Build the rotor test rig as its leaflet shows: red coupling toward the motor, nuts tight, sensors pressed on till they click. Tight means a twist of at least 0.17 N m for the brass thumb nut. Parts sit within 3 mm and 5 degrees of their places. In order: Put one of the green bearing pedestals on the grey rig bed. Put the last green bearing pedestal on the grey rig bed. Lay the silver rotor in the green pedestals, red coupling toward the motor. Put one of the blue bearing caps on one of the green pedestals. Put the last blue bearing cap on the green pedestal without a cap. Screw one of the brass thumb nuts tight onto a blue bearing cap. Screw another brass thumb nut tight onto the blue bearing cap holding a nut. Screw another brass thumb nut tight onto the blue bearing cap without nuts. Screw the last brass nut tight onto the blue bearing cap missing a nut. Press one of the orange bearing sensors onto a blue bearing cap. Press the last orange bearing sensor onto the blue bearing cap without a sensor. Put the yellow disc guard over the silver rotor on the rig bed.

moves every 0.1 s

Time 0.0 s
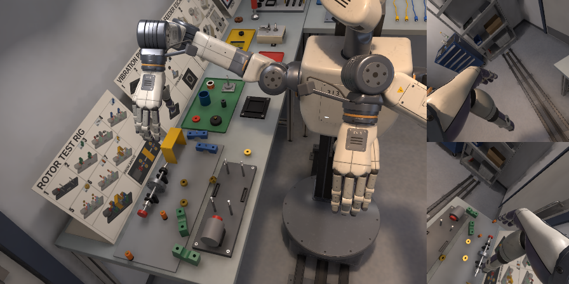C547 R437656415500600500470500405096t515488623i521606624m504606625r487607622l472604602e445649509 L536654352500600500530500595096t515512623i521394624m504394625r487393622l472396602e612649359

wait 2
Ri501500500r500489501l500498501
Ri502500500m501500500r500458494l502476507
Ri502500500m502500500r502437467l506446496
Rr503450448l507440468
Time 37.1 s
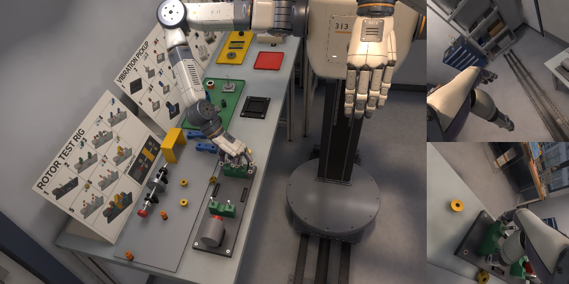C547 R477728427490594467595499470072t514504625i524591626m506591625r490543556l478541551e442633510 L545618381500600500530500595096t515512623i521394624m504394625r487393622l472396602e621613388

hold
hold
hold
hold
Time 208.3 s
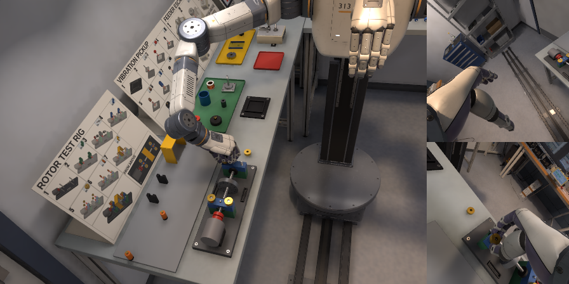C547 R471716429499600500600501496018t514528624i524561626m506561625r490540566l479539559e456646500 L554619409500600500530500595096t515512623i521394624m504394625r487393622l472396602e631614417

R499499500500564499500t503523493i498488496m499490495
R499499500499560499500m499490495r500500497l501501497
R500499500499554500500i498487495m499489495r500500497l501500497e492489544
R500499500499547500500r500500497l500500498
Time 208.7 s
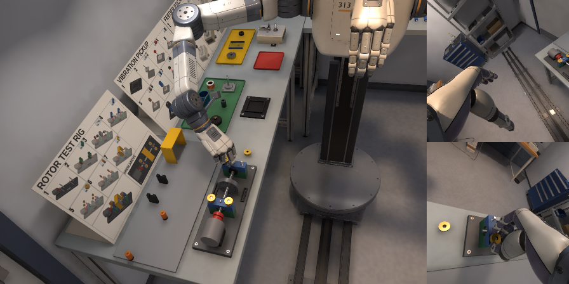C547 R470717429500600501567501426015t514530624i525560625m506560625r490540562l479539555e451643520 L554618410500600500530500595096t515512623i521394624m504394625r487393622l472396602e631613417

R500499500499540500500r500500497l500500498
R500499501499535500500
R500499501499532500500i497488496r500501497l500501498e499490511 Le500501500
R500499501500531500500
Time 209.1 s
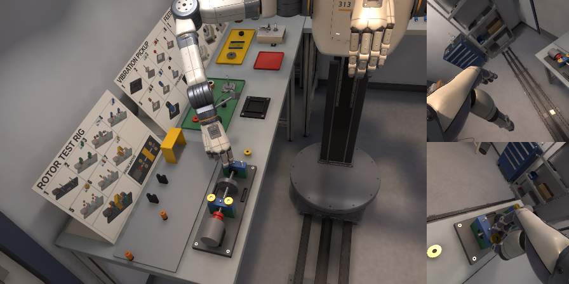C547 R470717429500600500525500403015t514530624i525560625m505560625r490540558l479540553e450640527 L554619409500600500530500595096t515512623i521394624m504394625r487393622l472396602e631613416

R501499501500531500500
R501499501500531501500r499501499l500501499
R501499501500531501500
R501499500500533501500e500501491
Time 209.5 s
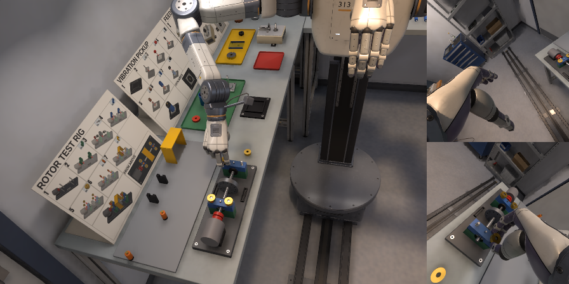C547 R470717429500600500482501402015t514531624i524561626m505560625r490541557l478541552e450639528 L554619409500600500530500595096t515512623i521394624m504394625r487393622l472396602e631613416

R501499500500540500500i497487495r500501499l500501499
R501499500500546500500e503500472
R501500500500552501500
R501499500501559501500
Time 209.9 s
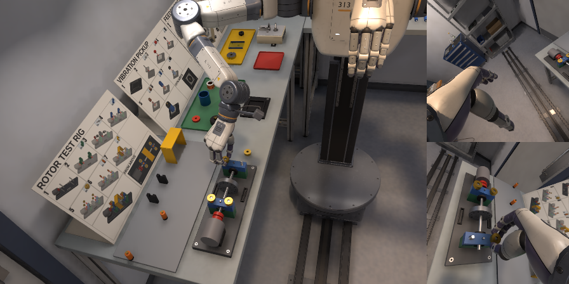C547 R470717429501600499426500433015t514531624i524561626m505560625r490542556l478542551e451639518 L554619410500600500530500595096t515512623i521394624m504394625r487393622l472396602e631613416

R501499500501563501500e513501444
R501500500501564501500
R501500500501564501500e520504446
R501499500501565500500
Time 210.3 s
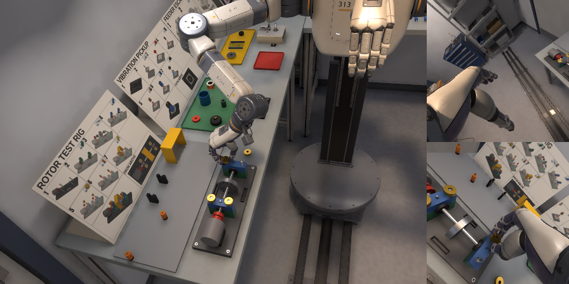C547 R470717429500600499401500514015t515530624i524561625m505560625r490542556l478542551e457641497 L554619410500600500530500595096t515512623i521394624m504394625r487393622l472396602e631613416

R501499500502559500500
R501499500502550500500
R502499500501533500500m500490496r500501499
R502499500501516500500
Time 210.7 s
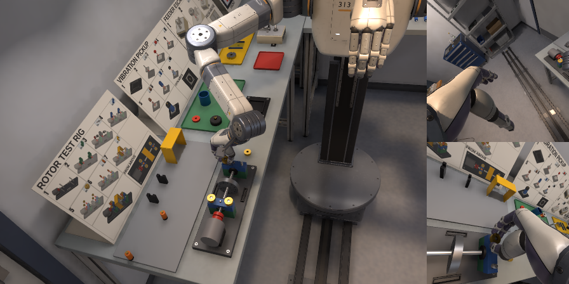C547 R470717429500600500427500568015t515530624i524561625m505560625r490543556l478542551e463646486 L554619409500600500530500595096t515512623i521394624m504394625r487393622l472396602e631613416

hold
hold
hold
R501498500500498500500t502515495i498490497m500493497
R501496500500495500500t500504499i499497499m500498499
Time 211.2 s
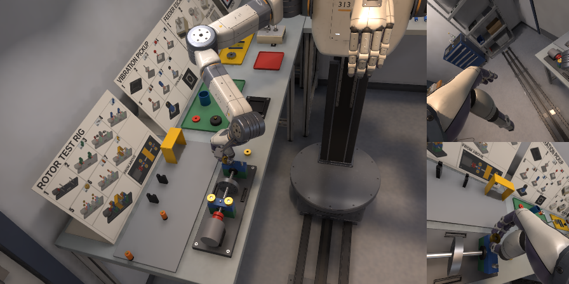C547 R470716429500600500427500569015t515530624i524561626m505560625r490543556l478542551e463646485 L554619409500600500530500595096t515512623i521394624m504394625r487393622l472396602e631613416

R501493500500487500500t500499500i500501500m500501500e496492506
R501491500500476500500t500497500i500503500m500503500e493489511
R500492500500461500500t500495500i500506500m500506500r500500501e488486520
R500496500500448500500t500493500i500509499m501509499r500499502l500499501e485488528
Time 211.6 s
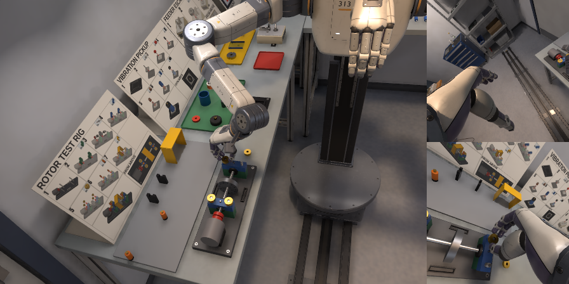C547 R470714429500600500410500543022t515527624i524565626m505564625r490543556l478542551e461642490 L554618409500600500530500595096t515512623i521394624m504394625r487393622l472396602e631613416

R500499500500442500500t500496500i500506499r500498506l501498505e482489538
R500500500500441500500m501504500r500499504l500498504
R500501501500441500500r500499506l501498505
R500500501500441500500r500499505l500499504e485498554
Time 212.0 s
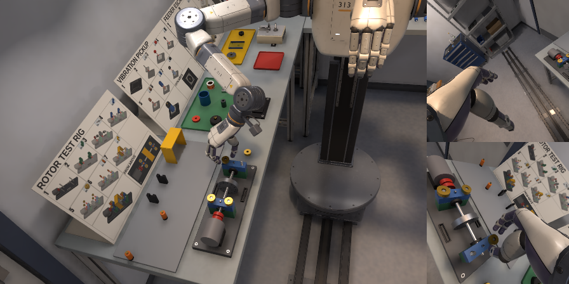C547 R471714429500600501406500465033t515523624i524571625m506571625r490541561l478540556e454639506 L554618410500600500531500595096t515512623i521394624m504394625r487393622l472396602e631613416

R500500501500440500500l501500504
R499499500499442499500r500500502l500500502e493497548
R499500500499449499500
R498500500499457499500e499495524
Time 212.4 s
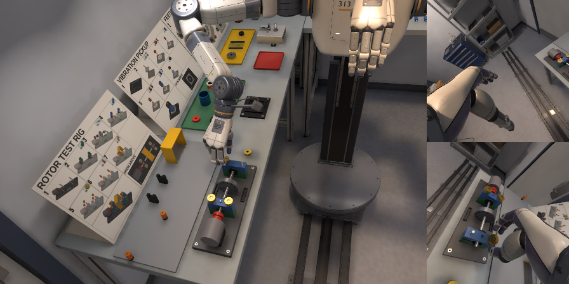C547 R471713429500600501460501408033t515523624i524571625m506571625r490540566l478539559e451638524 L554618410500600500530500595096t515512623i521394624m504394625r487393622l472396602e631613416

R499501500499461499500
R499499499499465499500
R499500500499467500500
R498500500500468500500
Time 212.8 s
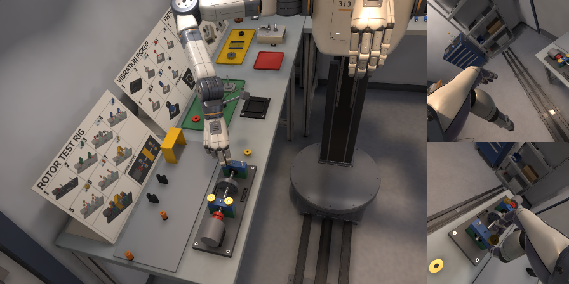C547 R471714429500600501509501400033t515523624i524571625m506571625r490540566l478539559e450637528 L554619409500600500530500595096t515512623i521394624m504394625r487393622l472396602e631613416

R498500499500468500500e500506494
R499500499500465500500e500512492 Le499501500
R500501500500464500500
R500500500500462499500
